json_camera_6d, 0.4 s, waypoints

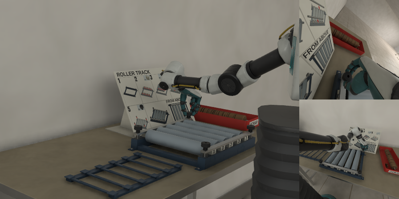R 176 59 2029, -4 98 20, 83 -7 55, 24, tips 14 27 124, 24 66 126, 6 65 125, -10 43 56, -22 42 51. Base. Camera 532, 5 -98 -19
{"arm": {"position": [0.176, 0.059, 2.029], "rotation": [-0.551, -0.186, 0.814, 0.834, -0.075, 0.547], "gripper": 0.024, "thumb": [0.014, 0.027, 0.124], "index": [0.024, 0.066, 0.126], "middle": [0.006, 0.065, 0.125], "ring": [-0.010, 0.043, 0.056], "little": [-0.022, 0.042, 0.051]}, "base": [0.000, 0.000, 0.000]}

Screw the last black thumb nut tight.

{"arm": {"position": [0.174, 0.059, 2.028], "rotation": [-0.553, -0.185, 0.813, 0.832, -0.073, 0.549], "gripper": 0.046, "thumb": [0.015, 0.015, 0.124], "index": [0.023, 0.079, 0.125], "middle": [0.006, 0.079, 0.125], "ring": [-0.010, 0.041, 0.058], "little": [-0.021, 0.040, 0.054]}, "base": [0.000, 0.000, 0.000]}
